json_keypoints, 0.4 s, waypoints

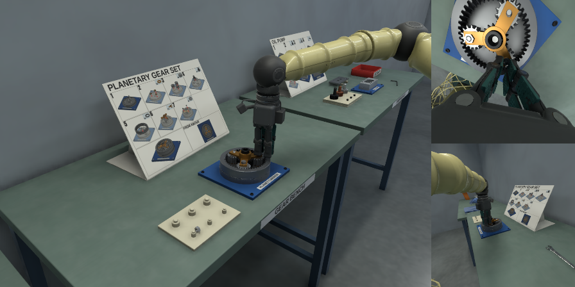R 693 -155 80, 0 0 -100, 20 -98 0, 12. Base. Camera 292 634 530, 53 -72 -44, -81 -59 0
{"arm": {"points": [693.8, -154.4, 199.5, 690.4, -139.0, 79.5, 696.6, -170.3, 79.5]}, "base": [0.0, 0.0, 0.000]}

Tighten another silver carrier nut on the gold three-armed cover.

{"arm": {"points": [696.8, -141.8, 200.2, 701.3, -133.3, 80.1, 691.1, -150.6, 80.2]}, "base": [-0.1, 0.0, -0.001]}
